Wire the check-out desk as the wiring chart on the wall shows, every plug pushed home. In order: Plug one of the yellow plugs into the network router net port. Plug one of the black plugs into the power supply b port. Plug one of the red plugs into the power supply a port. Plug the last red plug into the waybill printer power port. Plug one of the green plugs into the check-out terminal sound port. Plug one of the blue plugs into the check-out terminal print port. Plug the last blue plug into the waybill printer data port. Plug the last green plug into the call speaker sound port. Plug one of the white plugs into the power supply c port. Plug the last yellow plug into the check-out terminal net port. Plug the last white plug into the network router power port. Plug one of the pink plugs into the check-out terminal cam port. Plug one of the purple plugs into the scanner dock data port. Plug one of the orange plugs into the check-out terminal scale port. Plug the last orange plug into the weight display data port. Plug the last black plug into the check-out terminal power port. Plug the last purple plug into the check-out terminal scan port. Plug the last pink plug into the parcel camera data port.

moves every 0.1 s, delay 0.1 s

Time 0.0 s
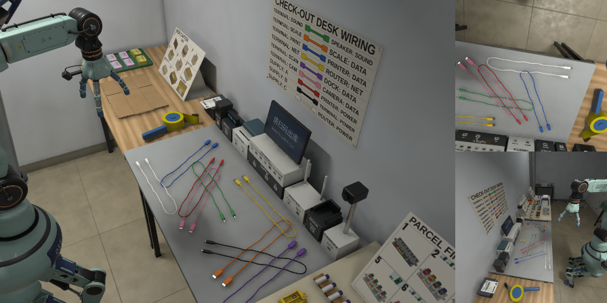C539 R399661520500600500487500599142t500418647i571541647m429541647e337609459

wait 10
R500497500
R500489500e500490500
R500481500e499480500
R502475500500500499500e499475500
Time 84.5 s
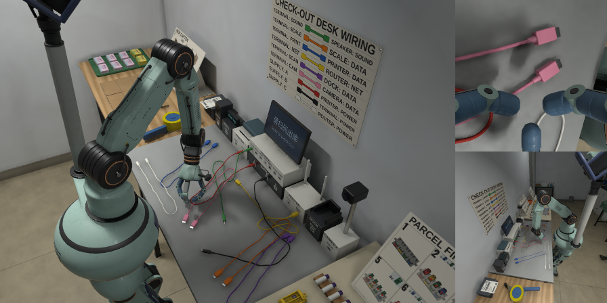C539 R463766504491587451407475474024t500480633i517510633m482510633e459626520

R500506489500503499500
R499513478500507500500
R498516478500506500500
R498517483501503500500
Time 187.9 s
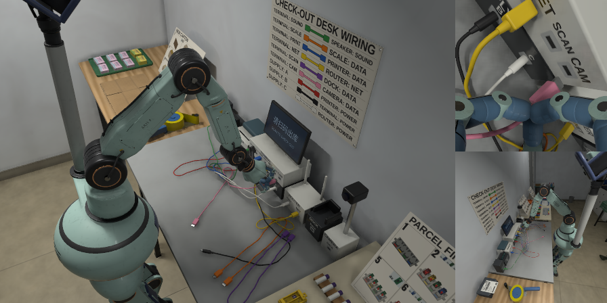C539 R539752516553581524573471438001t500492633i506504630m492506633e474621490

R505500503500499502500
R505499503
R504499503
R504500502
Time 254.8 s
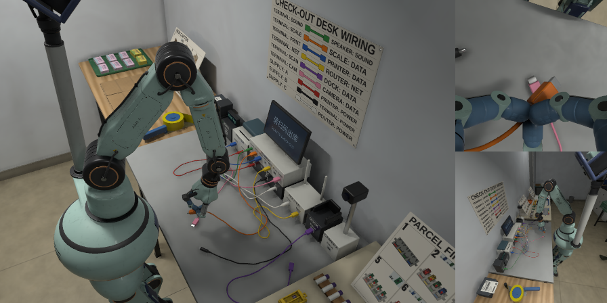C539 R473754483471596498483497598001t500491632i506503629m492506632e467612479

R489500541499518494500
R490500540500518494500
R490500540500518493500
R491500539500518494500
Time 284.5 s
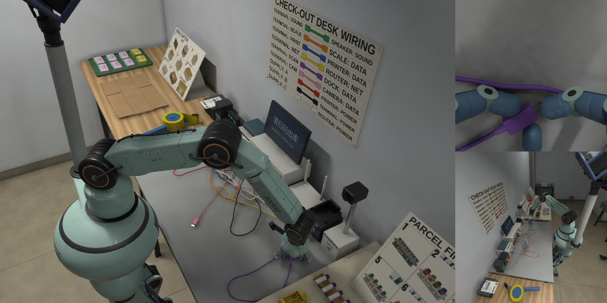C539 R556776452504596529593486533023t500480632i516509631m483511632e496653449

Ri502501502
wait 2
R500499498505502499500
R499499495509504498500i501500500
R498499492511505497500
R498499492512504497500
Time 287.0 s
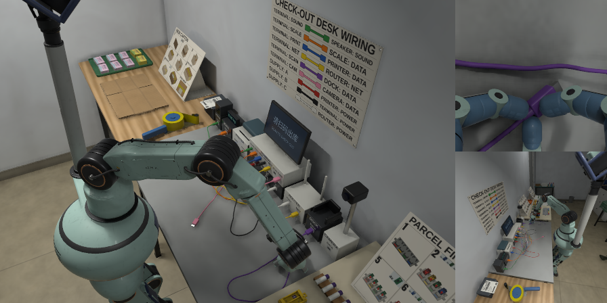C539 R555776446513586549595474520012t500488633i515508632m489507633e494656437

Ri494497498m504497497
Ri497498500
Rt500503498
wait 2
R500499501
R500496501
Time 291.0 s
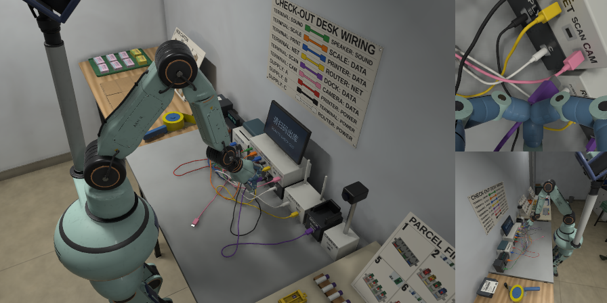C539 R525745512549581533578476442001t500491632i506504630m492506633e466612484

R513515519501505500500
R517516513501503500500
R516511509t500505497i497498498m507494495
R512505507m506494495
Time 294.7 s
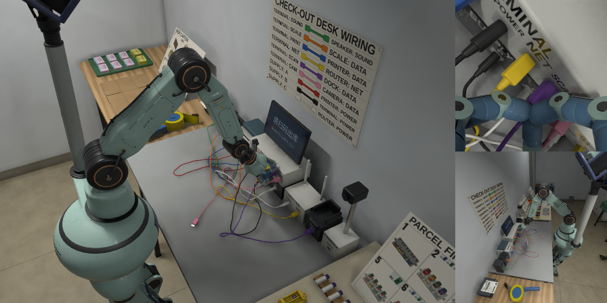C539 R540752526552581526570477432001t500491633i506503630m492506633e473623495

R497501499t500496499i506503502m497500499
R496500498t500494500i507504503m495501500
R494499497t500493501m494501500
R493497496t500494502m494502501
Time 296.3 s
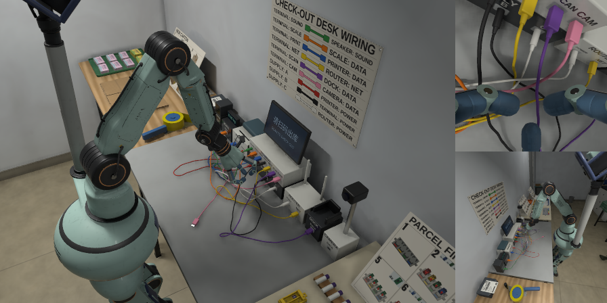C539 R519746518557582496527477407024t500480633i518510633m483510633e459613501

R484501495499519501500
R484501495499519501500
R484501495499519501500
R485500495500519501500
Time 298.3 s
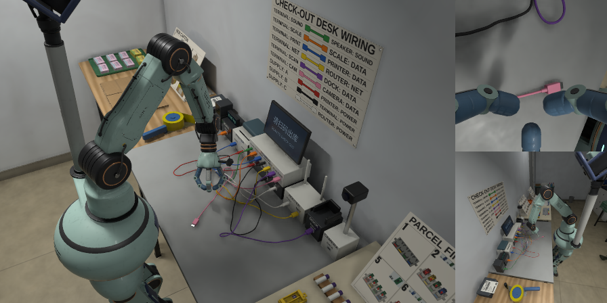C539 R483753505500586449411476460024t500480633i518510633m483510633e458618511

R487515493501517501500
R488516492501516501500
R491516492501513500500
R494517492501511500500
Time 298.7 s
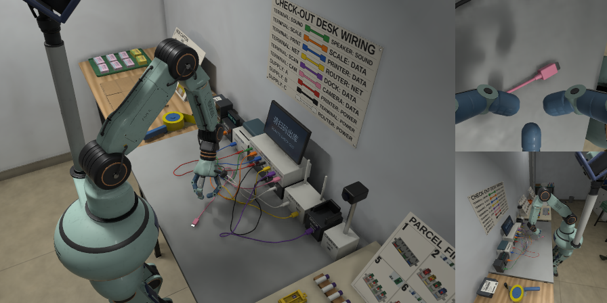C539 R477759502486586452404476483024t500480633i518510633m483510633e463623512

R497516494500506500500
R498513495500502500500
R499508497
hold
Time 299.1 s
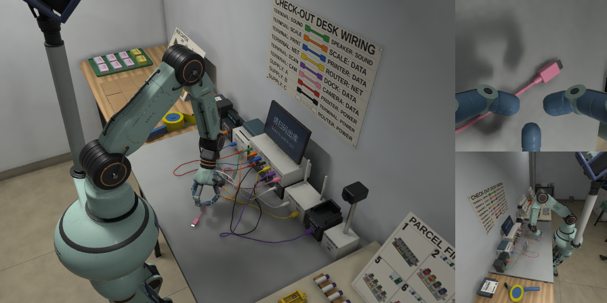C539 R475766499483587453403476491024t500480633i518510633m483510633e467627512

R500500500
hold
R499501498500501500500
R496506490500503501500
R493512481500505501500
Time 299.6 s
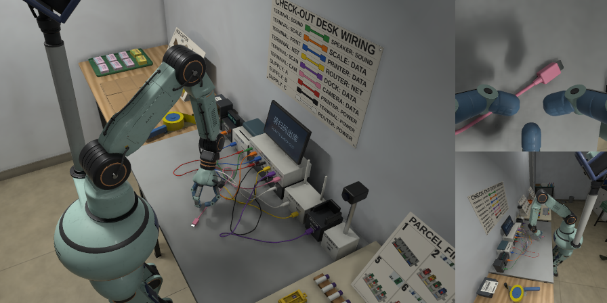C539 R475766499482587453403476491024t500480633i518510633m483510633e468628512

R493516480500505500500
R494517483500503500500
R497515490
R498512496
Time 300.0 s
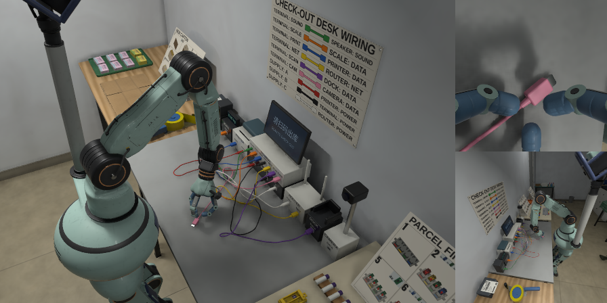C539 R472773491479587455403475498024t500480633i518510633m483510633e473632510

hold
R500502500
hold
hold
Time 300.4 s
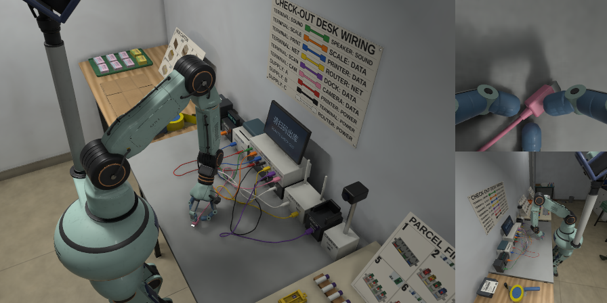C539 R472776490479587455403475498024t500481632i518510633m483510633e475635511

R500501500t500505500i496497500m504497500
R500502500
R500502500i495497500m504497500
R500502500t500504500i495498499m504497500
Rm504497500
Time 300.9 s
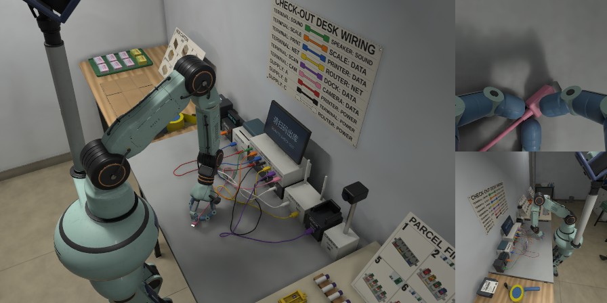C539 R472776490479587455403475498015t500485632i515508633m487508632e475635511

Rt500504500i499500500m504498500
Rt500499500m501500500
Rt500502498i495498497m504498497
Ri494497497m504497496
hold
Ri496498499
Ri498498500
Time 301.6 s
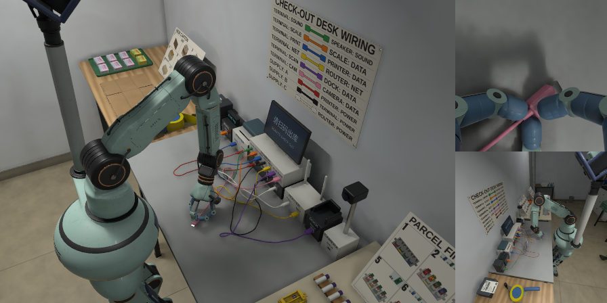C539 R472776490479586454403475498010t500488632i512507631m490506632e475636511

Ri498499500
hold
R500498500
R500495500
R500491499t500502499i497498499m503498498
R500489499
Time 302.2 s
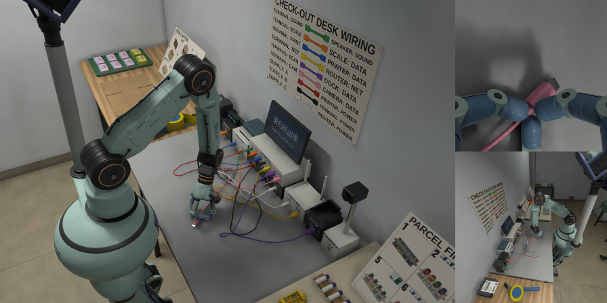C539 R472775490479587455403475498007t500488631i511506631m491505631e475635511

R500487500i499499500m502498499
R500486500t500503499i498499499m503498498
R500488500i497499499m504497498
R500490500t500504498m505497497
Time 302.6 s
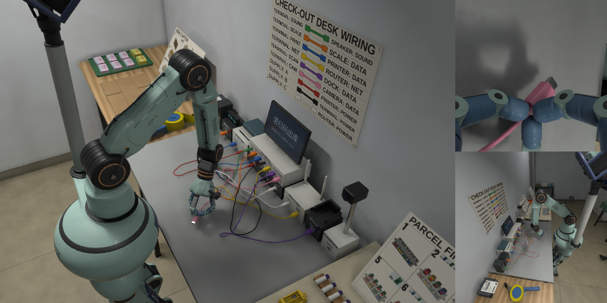C539 R472769490479587455403475498005t500489632i509505630m492506631e472630509

R500495500t500504498i498499499m505496497
Ri498499499
Rm506496496
Rt500504498
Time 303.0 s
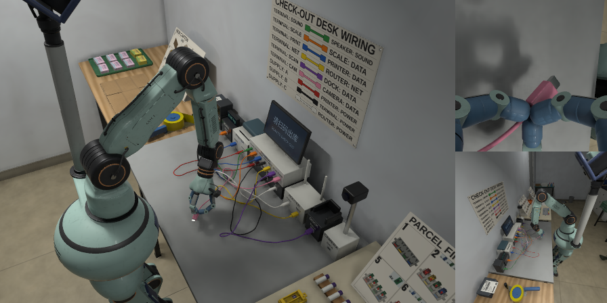C539 R472767490479587455403475498002t500490632i507504629m492506632e471627508

R500498499
R501489497500497500500
R503480492500494500500
R509479481500489500500
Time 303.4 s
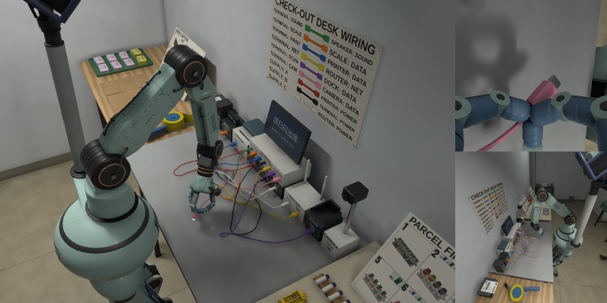C539 R472764489480587454403475495002t500490632i507504629m492506632e470626507

R514484470499485501500
R516489466499483500500t500504497i498498499m506495495
R516492465499482500500t500505497i497498499m507494495
R516494467499482500500t500506496i496498498m508494494
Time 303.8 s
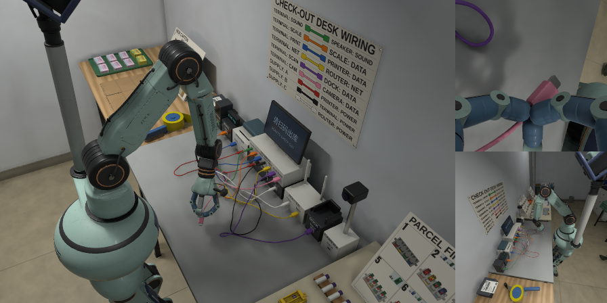C539 R479757476491586451407475473002t500490632i507504629m492506632e467619499

R517496470499481499500
R519496473498481499500t500507496i496498497m509493493
R519497475498481499500
R519498476499481499500
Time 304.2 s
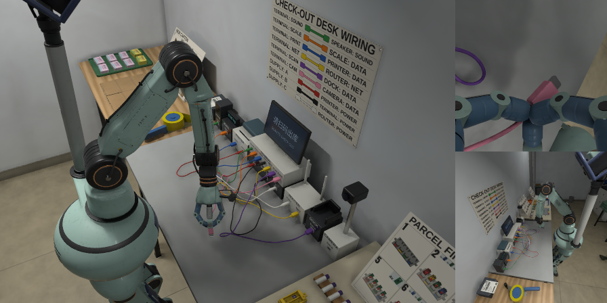C539 R487755463505586449418474449001t500491632i506503629m493506633e468616490

R520498477499481500500
R520498479499481499500
R520498480500481499500
R521498482500482499500
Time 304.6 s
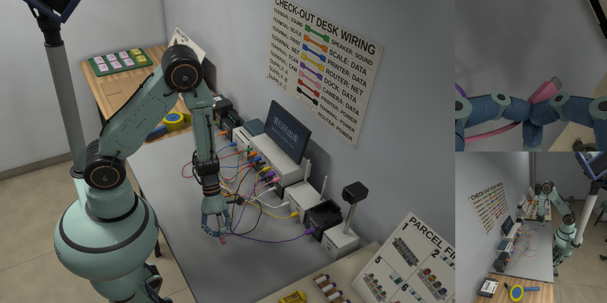C539 R496755453520585451436474428001t500491632i506503629m493506633e470615483

R522499482499482499500
R522499483499481499500
R522499484500481499500
R523499484500481499500
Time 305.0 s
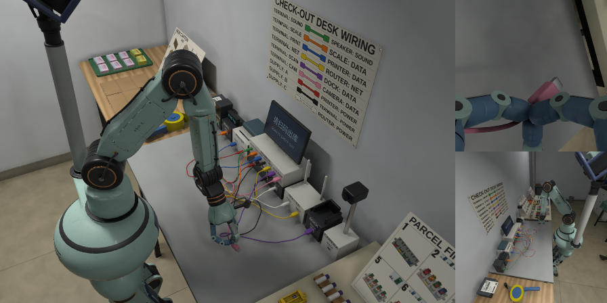C539 R506754445533585458458473413001t500491632i506503629m493506633e471615474

R523500485500482499500
R524500486500482499500
R525500488500482498500
R526501491500482498500
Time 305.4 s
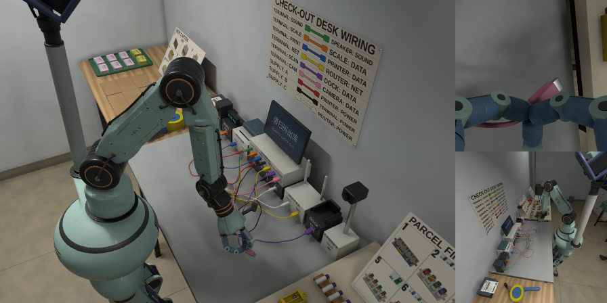C539 R517754439544584469483473405001t500491632i506503629m493506633e472615464

R526501493500482499500
R524501495500484499500
R520501497500487499500
R519501499500488499500
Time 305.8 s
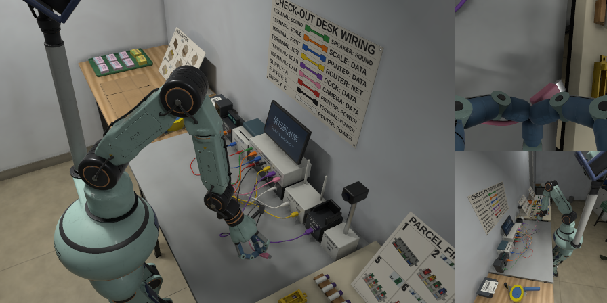C539 R527754437551583480507473404001t500491632i506503629m493506633e474617457

R517501499500490499500
R510501499500494500500
hold
Rt500505497i498499499m506495495
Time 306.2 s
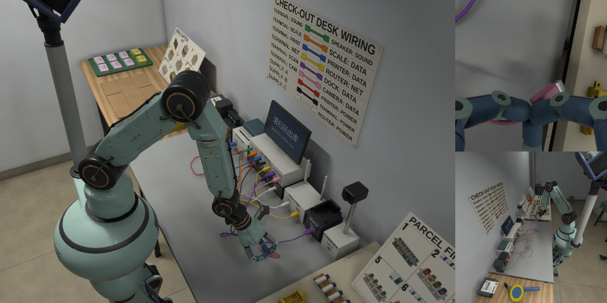C539 R533755436554583486518473406001t500491632i506503629m493506633e475619454

hold
R501500499
R507498493m507495495
R514496485
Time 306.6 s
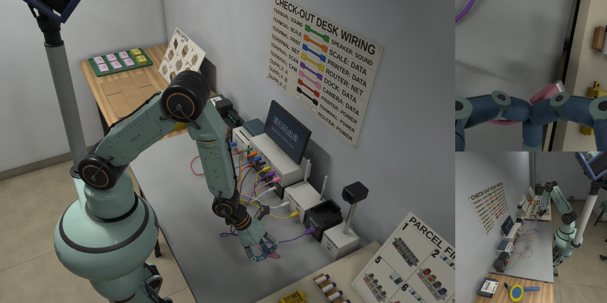C539 R534755436554583486518473406001t500491632i506503629m493506633e475619454

R520495479
R523494476
R526494476
R527494479
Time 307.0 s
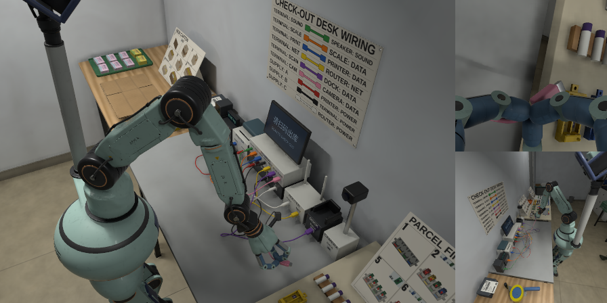C539 R543752427554583487518473405001t500491633i506503629m493506633e476620450

R528496488500497500500
R527497497500495500500
R522500506500492500500
R517502513500489500500
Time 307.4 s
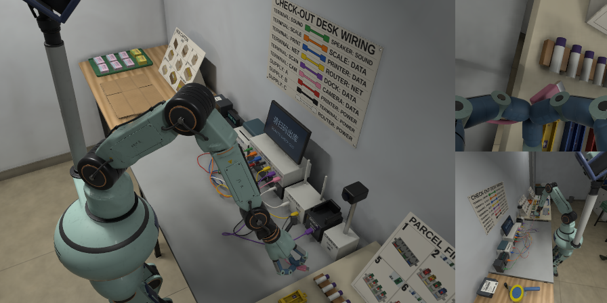C539 R554751423554584489523473406001t500491633i506504629m493506633e478624447

R514504517501487500500
R512506518501485500500t500506496i496498498m508494494
R511509519501483500500i495497497m509493493
R511512519501482500500t500507496
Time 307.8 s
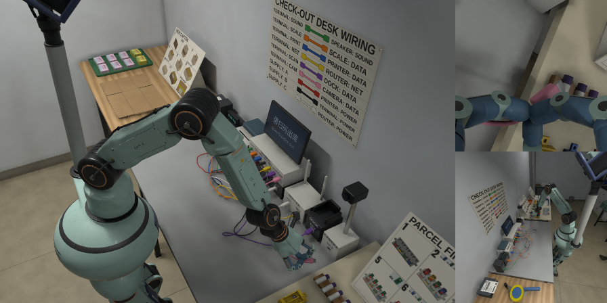C539 R561753431555584501542474413001t500491633i506503630m493506633e481627447

R509514518500481500500t500507495m510493492
R509516517500481500500t500507496m509494493
R511519517501481501500t500505497i497498499m507494495
R513522516501481501500
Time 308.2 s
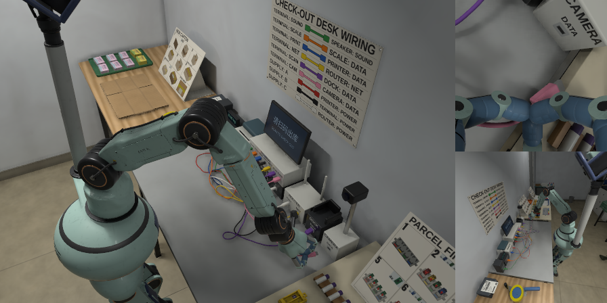C539 R565760439552584517565474428001t500491633i506503630m493506633e485634446

R515521512501486500500t500506496i496498498m508494494
R516519509501491500500
R515513507
R513506505
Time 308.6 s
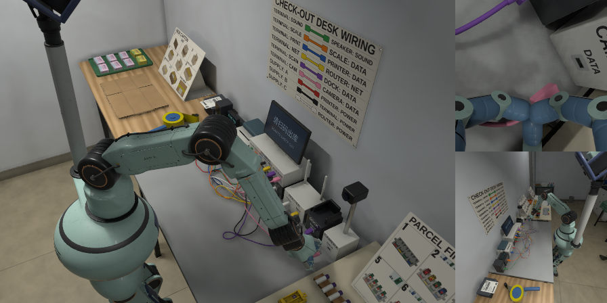C539 R571769445546584527578476442001t500491633i506503630m493506634e492645445

R508502503
hold
hold
hold
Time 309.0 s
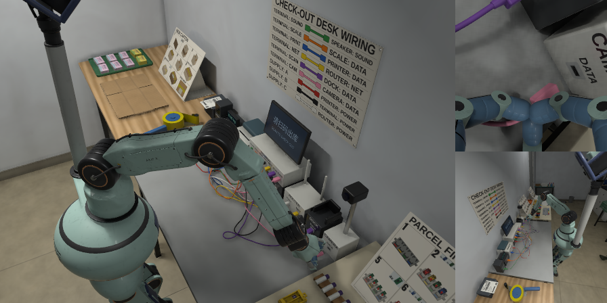C539 R574770446546584527578476442001t500491633i506503630m493506634e493649446

hold
hold
R502500501499499499500
R504500502498498497500
R505500503498498497500
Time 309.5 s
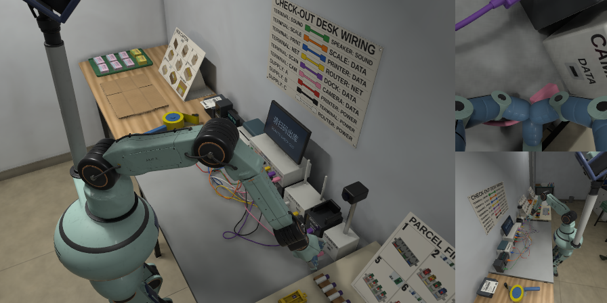C539 R575770446547584527578474443001t500491633i506503630m493506634e493649446

R504500503499499498500
R504500503499499498500
R505500503498499497500
R505499503
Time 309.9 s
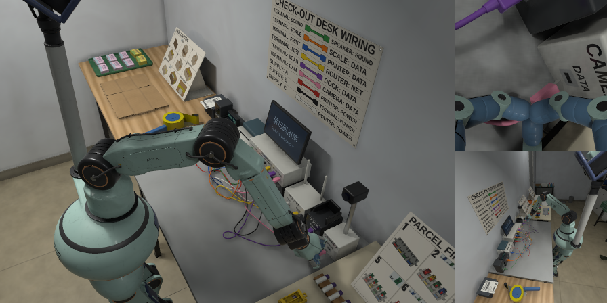C539 R577770447550583526578470445001t500491633i506503630m493506634e494649447

R505499502
R505500502
R504500502
R504500502
